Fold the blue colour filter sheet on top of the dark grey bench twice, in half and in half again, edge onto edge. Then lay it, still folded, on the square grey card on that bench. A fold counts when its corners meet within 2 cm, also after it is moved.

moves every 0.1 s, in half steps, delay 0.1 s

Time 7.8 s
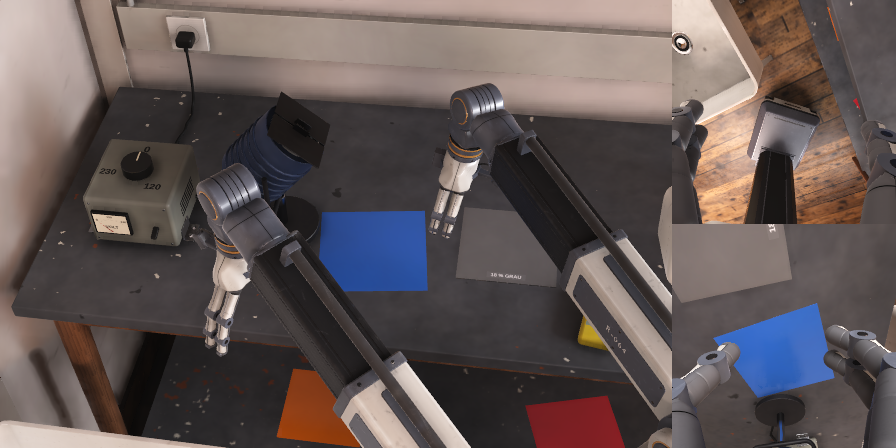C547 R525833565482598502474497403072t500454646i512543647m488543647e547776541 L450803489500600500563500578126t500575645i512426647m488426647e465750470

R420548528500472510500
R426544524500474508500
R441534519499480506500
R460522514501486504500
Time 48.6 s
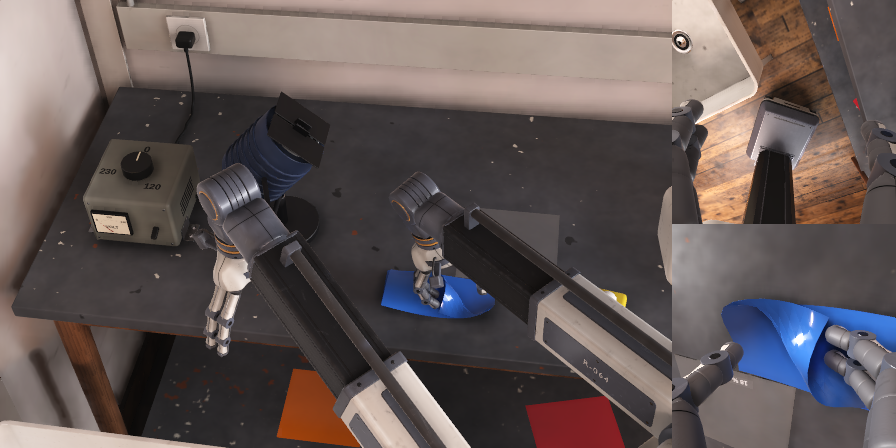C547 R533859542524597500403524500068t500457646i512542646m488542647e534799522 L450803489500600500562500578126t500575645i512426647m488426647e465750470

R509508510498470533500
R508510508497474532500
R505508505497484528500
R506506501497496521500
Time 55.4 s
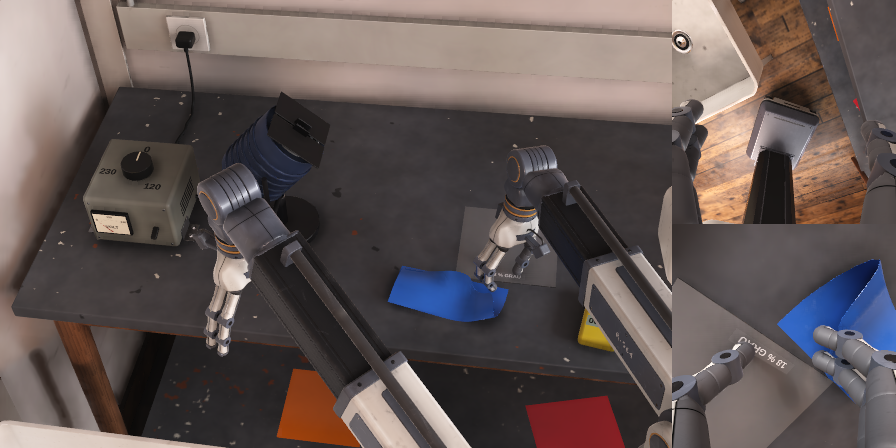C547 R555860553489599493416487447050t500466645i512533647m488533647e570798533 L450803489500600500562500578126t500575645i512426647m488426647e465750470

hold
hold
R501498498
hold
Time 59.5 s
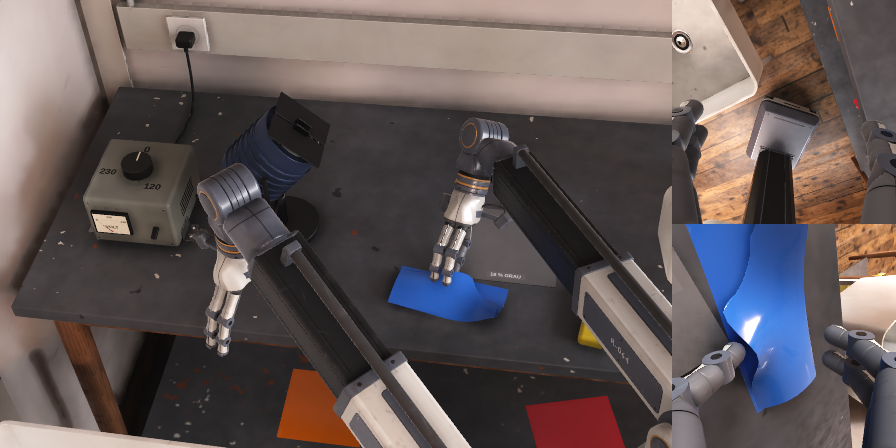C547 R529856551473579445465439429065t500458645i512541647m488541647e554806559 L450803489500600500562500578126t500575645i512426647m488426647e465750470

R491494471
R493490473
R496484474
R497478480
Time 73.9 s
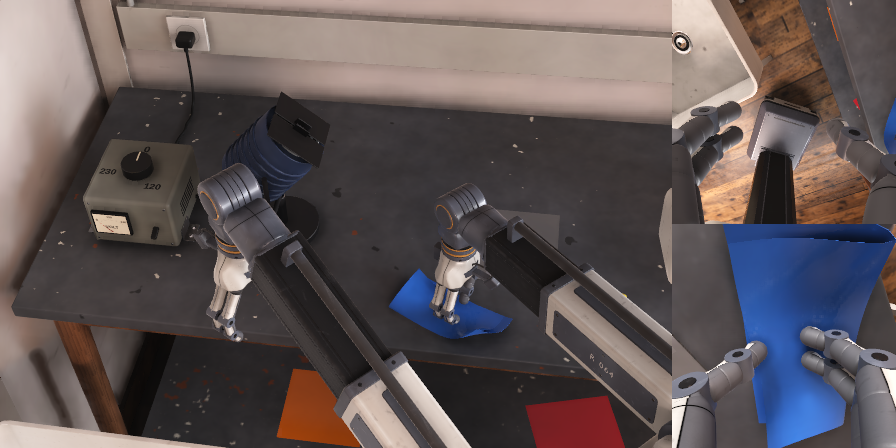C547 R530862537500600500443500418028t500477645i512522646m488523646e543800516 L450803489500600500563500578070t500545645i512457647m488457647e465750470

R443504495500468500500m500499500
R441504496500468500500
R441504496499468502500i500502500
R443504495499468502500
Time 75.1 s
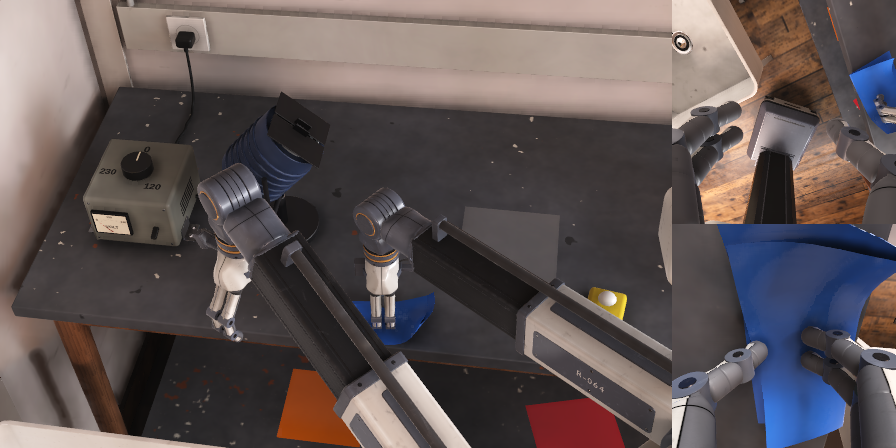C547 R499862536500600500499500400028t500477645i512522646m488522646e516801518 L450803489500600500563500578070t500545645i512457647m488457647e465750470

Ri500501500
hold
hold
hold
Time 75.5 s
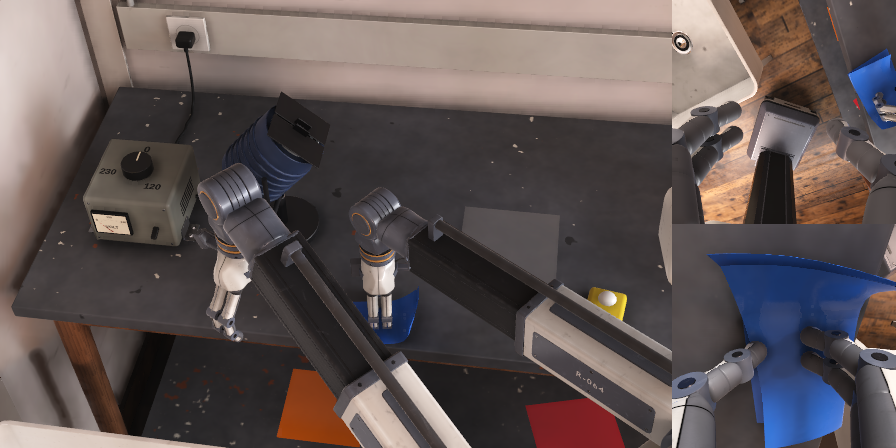C547 R498862536500600500500500400028t500477645i512522646m488522646e516801518 L450803489500600500563500578070t500545645i512457647m488457647e465750470

hold
hold
hold
R491504498500496500500
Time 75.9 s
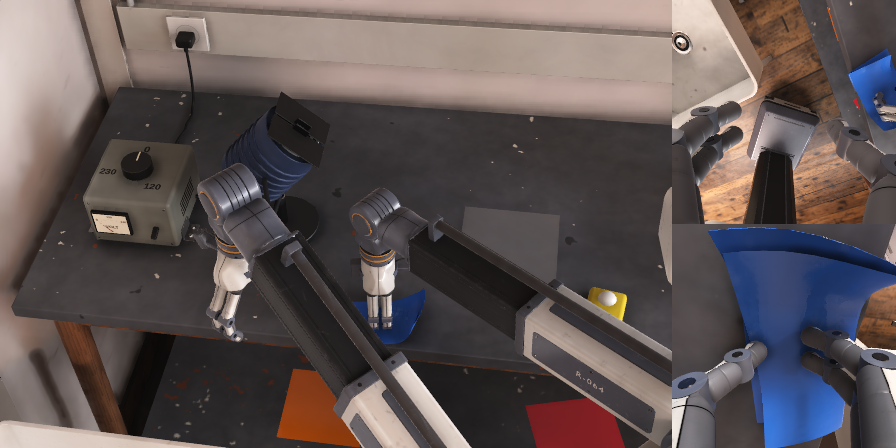C547 R498862536500600500500500400028t500477645i512522646m488522646e516801518 L450803489500600500563500578070t500545645i512457647m488457647e465750470

R483504496500492500500
R467504492498488500500i500501501
R454504491498484500500t500498502
R444504489498484500500
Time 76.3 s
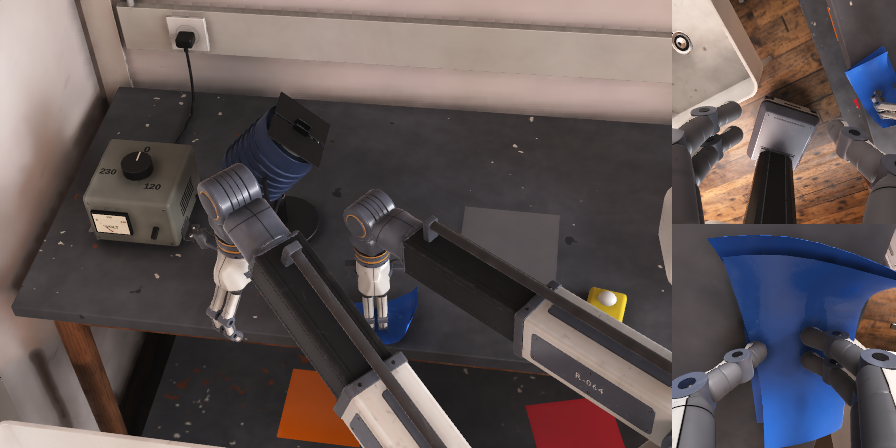C547 R494862535500600500506500400028t500477645i512522646m488522646e511801517 L450803489500600500563500578070t500545645i512457647m488457647e465750470

R441504488498484500500
R441504486498488500500t500498501
R442506483498490500500 L502498500
R447506484
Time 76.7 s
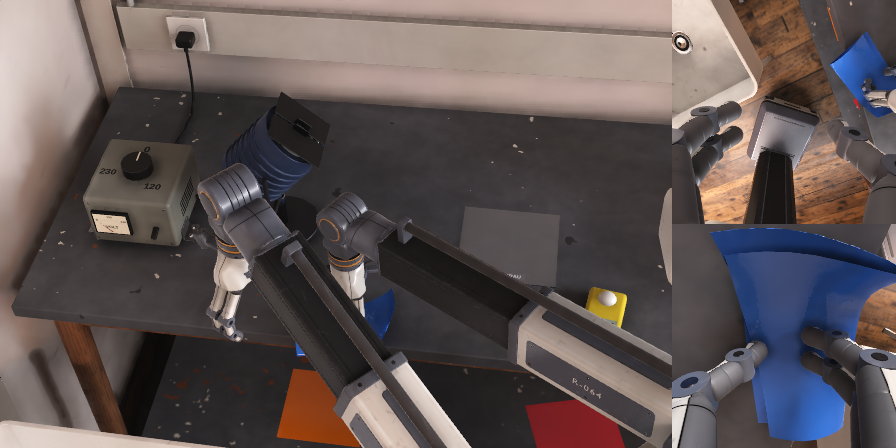C547 R482862533500600500515500401028t500477646i512522647m488522646e500800516 L450803489500600500563500578070t500545645i512457647m488457647e465750470

R453506487498496500500i500500499
R467506490
R479506491498498500500t500497500
hold
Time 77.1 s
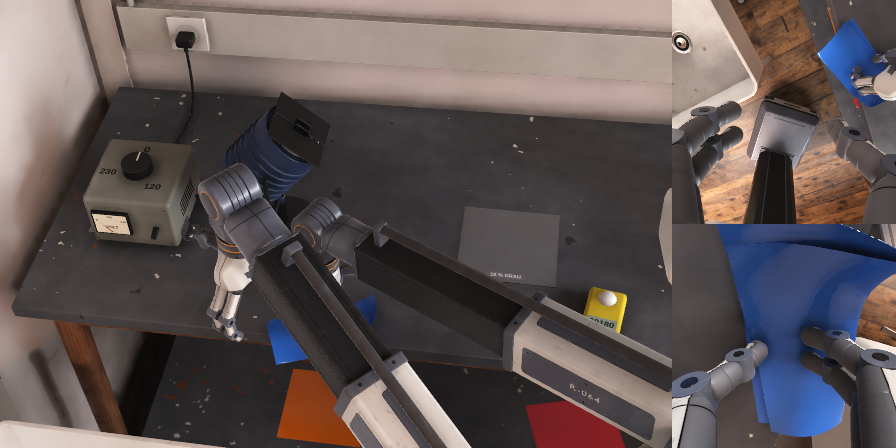C547 R474862532500600500517500402027t500477646i512522646m488522646e494801515 L450803489500600500563500578070t500545645i512457647m488457647e466750470

R495504497
R500498498
R500492498
R501478496500500500500
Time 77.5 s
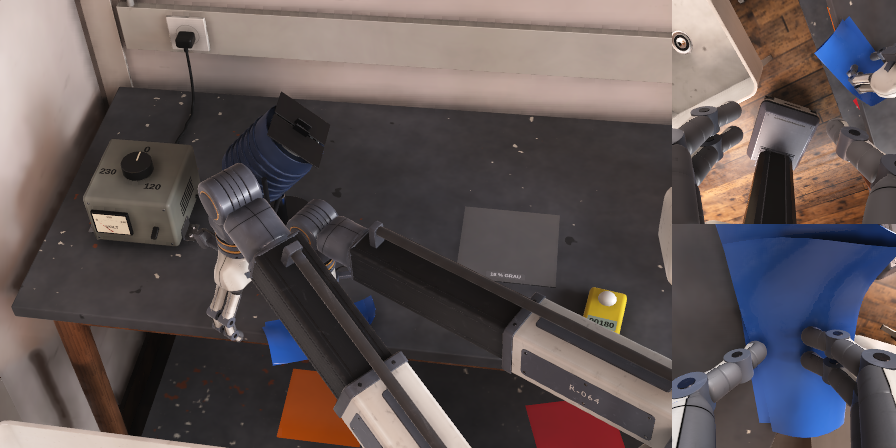C547 R473862531500600500518500402029t500476645i512522646m488522646e493800515 L450803489500600500563500578070t500545645i512457647m488457647e465750470

R501464496t500495500i500505500m500505500
R502452493504500501500t500491499i500511500m500511500
R502446491507500502500
R503442489509500502500t500495500m500507500
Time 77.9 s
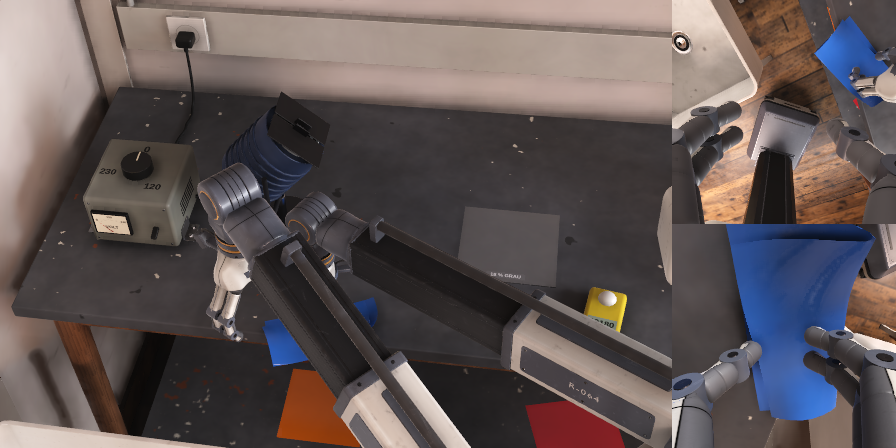C547 R473855530499600502518502402042t500469645i512529646m488528646e494793513 L450803489500600500563500578070t500545645i512457647m488457647e466750470

R505446486511500501500
R503456487511500501500
R503470489509500502500
R503484495
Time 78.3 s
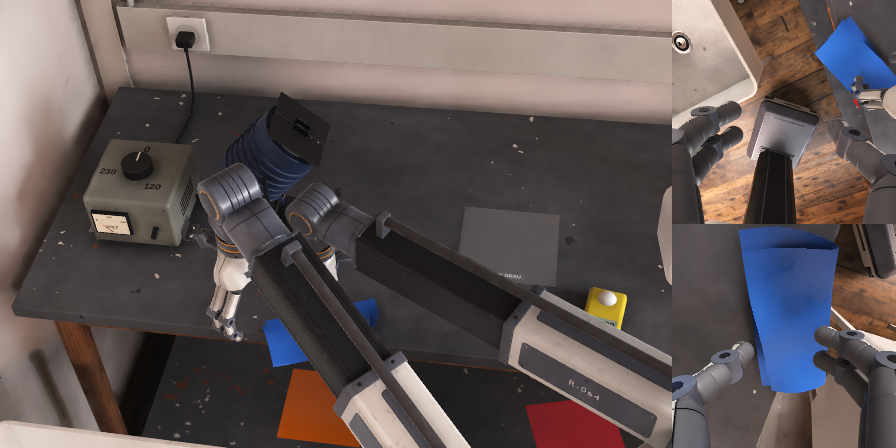C547 R473845528498600508518509402050t500466646i512533646m488533646e495786507 L450803489500600500563500578070t500545645i512457647m488457647e466750470

hold
hold
R501498498
hold
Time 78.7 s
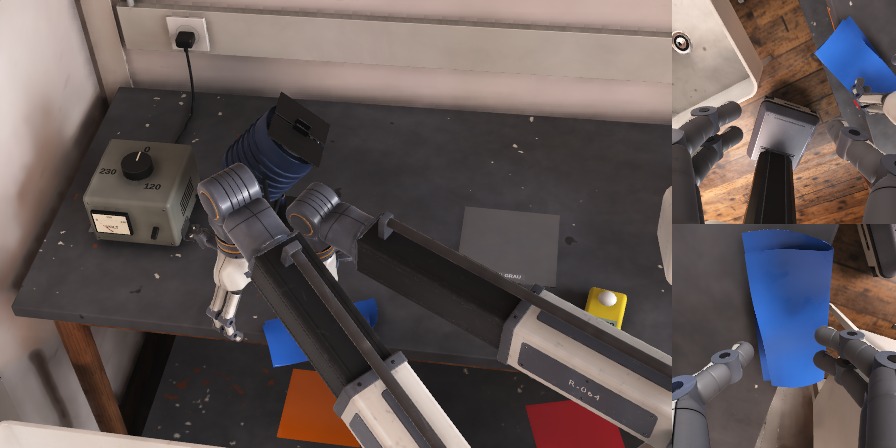C547 R473844528498600510518510402050t500466646i512533646m488533646e495786507 L450803489500600500563500578070t500545645i512457647m488457647e466750470

R503496495504500501500t500493500i500507500m500507500 L495498495500492500500
R503492489511502501500 L484502492500478500500
R505488478520506505500 L472504486500462500500
R506484468533510508500 L465506484500452500500
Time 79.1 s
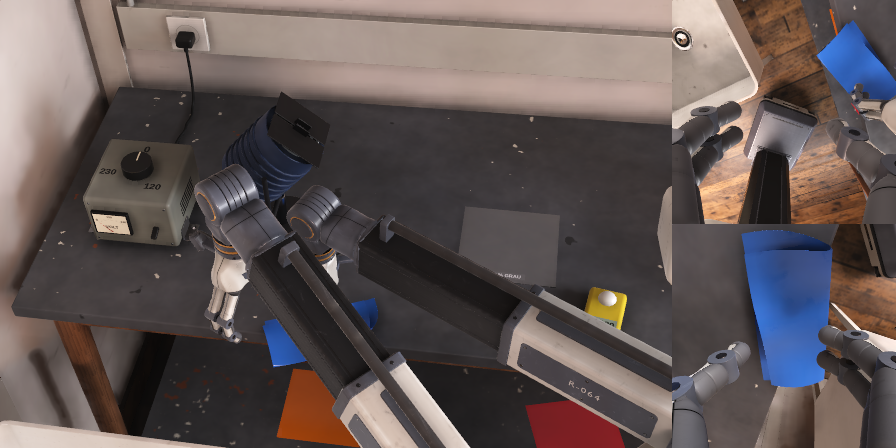C547 R474844527497599515516515402061t500460646i512539646m488538646e497785501 L448803488500600500555500584070t500545645i512457647m488457647e463751469

R510484458542512510500 L460508481500448500500
R509484454547512513500 L458508481500448500500
R511488454547514515500 L461508483500450502500
R509492454546514518500 L463506484500452502500
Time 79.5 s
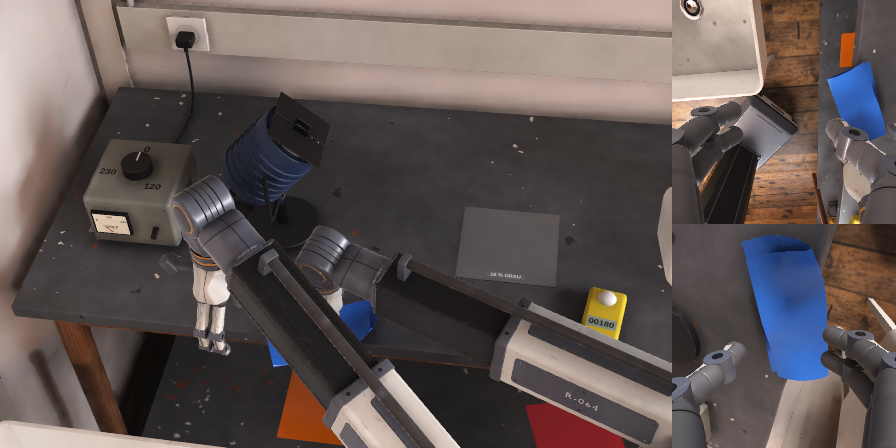C547 R475841519492590543506543410063t500459646i512540646m488539646e504789478 L439805485501600500521500598070t500545645i512457647m488457647e455752467

R509496454545514522500 L470504487500460500500
R510502456543514524500 L479502491500472500500
R509510461542512527500 L490500494500486500500
R507520463540512529500
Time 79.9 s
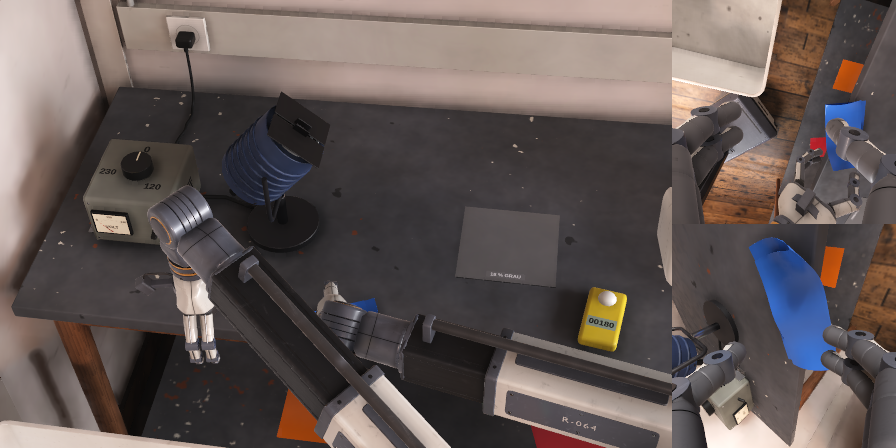C547 R476841511485570569489569428063t500459646i512540646m488539646e511799458 L434807483500600500496500600070t500545645i512457647m488457647e451753465

R506536468537512532500
R504558476533512535500
R503572487527510535500
R503576495517508529500
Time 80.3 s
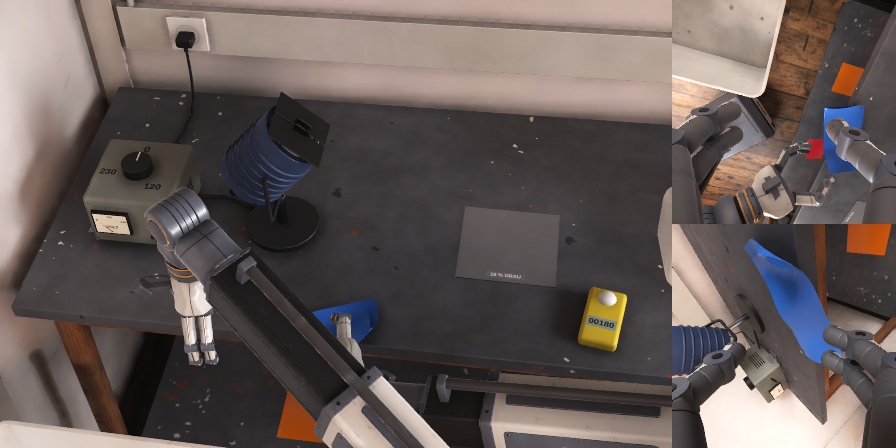C547 R477850506478546586467579449063t500459646i512540646m488539646e515819446 L433807482500600500495500600070t500545645i512457647m488457647e451753465

R502564501509506520500
R501544504503504512500
R501522504501502506500
R502508501
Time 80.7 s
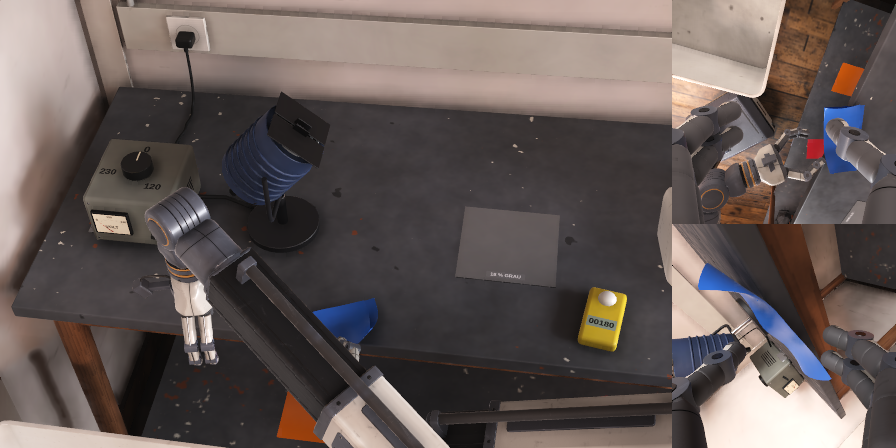C547 R477862506476538589455577455063t500459646i512540646m488539646e515830446 L433807482500600500495500600070t500545645i512457647m488457647e451753465

hold
hold
R502496500
hold
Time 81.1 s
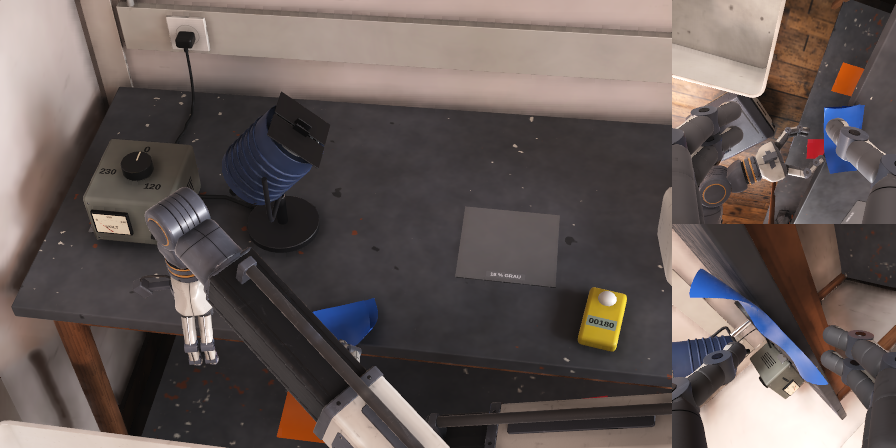C547 R477862506475537590455577456063t500459646i512540646m488539646e515831446 L433807482500600500495500600070t500545645i512457647m488457647e451753465

hold
R502496501
hold
hold
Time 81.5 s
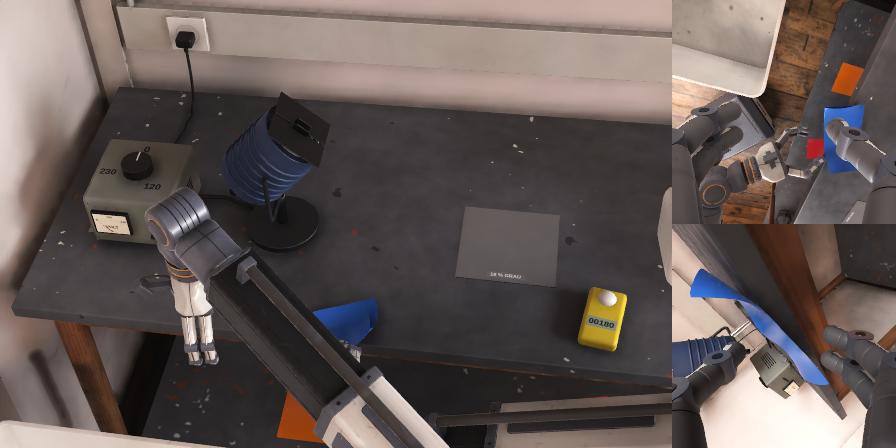C547 R477862506476537590455577456063t500459646i512540646m488539646e515830446 L433807482500600500495500600070t500545645i512457647m488457647e451753465

hold
R502494500499506511500t500503500i500498500m500498500 L502498500500496500500
R501488498496514524500t500509499i500493500m500493500 L502498500500492500500
R500482498495524538500t500505500i500495500m500495500 L502498500500486500500
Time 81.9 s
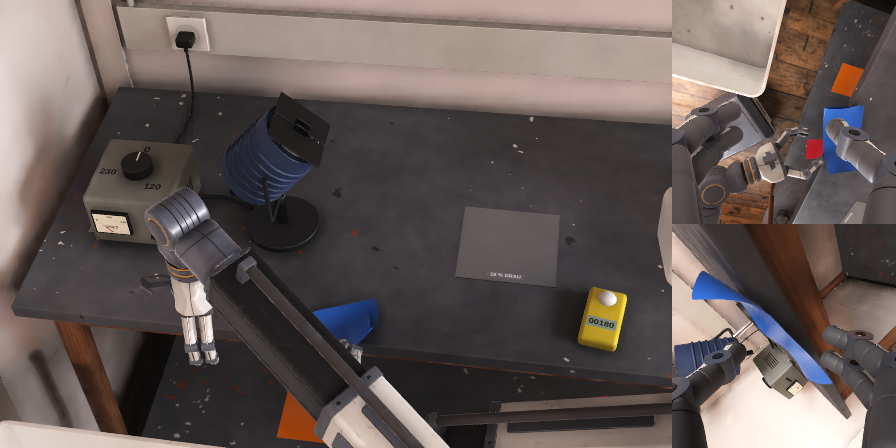C547 R477861506477537590447573457058t500462645i512538646m488537646e515830446 L433807483500600500492500600070t500545645i512457647m488457647e451753466

R500476500494530549500t500507499i500494500m500494500 L502496500500482500500
R500474502495532555500t500517497i500487498m500487498 L502496500500480500500
R501474506495532557500t500504500i500495500m500495500 L502496500500480502500
R500478510495534555500t500501500m500498500 L502498500500480502500
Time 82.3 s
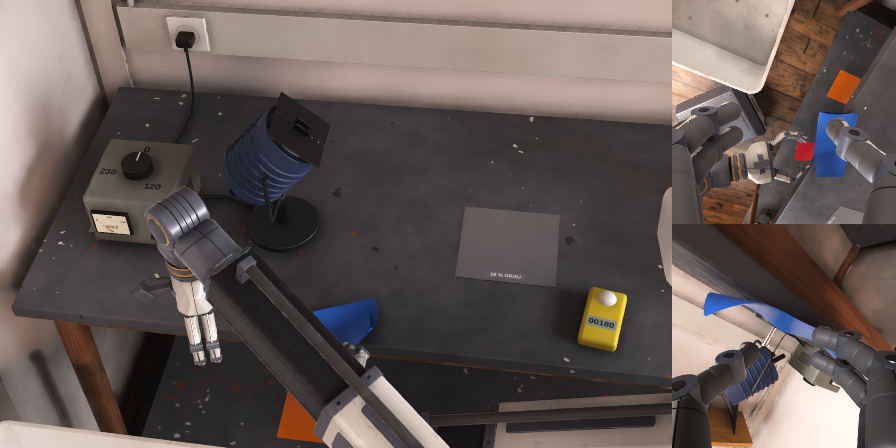C547 R477857507484533593416546469035t500475644i512527645m488527646e511828445 L433807483500600500479500598070t500545645i512457647m488457647e451753466

R502480516497534554500t500497502i500499501m500500501 L502498500500480500500
R502480526499534554500t500503500m500498500 L501498498500480500500
R503482538498534552500t500502501 L501498498500480500500
R503488547499532546500t500504499i500497499m500497499 L504496499500480500500
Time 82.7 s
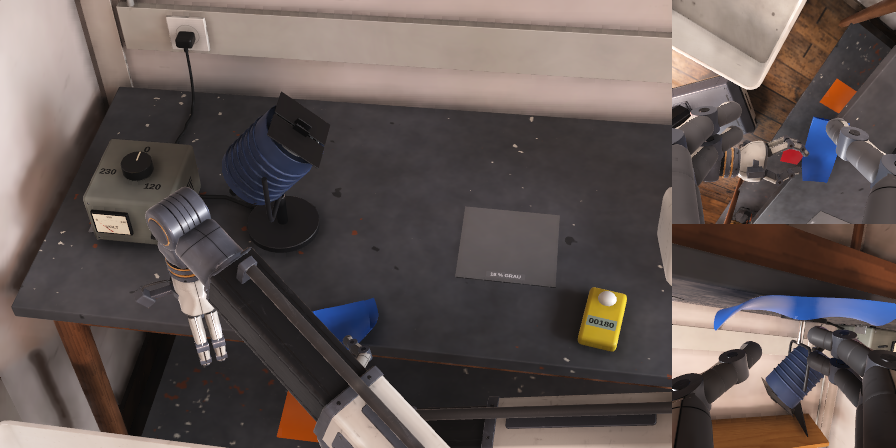C547 R477853512494531595401509491036t500474645i512527646m488527646e505827449 L433807482500600500465500594070t500545645i512457647m488457647e451753465

R505494552501528537500t500511497i500491498m500491498 L502496500500482500500
R502502551501522529500t500502500i500498500m500499500 L502498500500488500500
R502510549499516523500t500496501i500501501m500501501 L502498500500492500500
R500524535500510516500
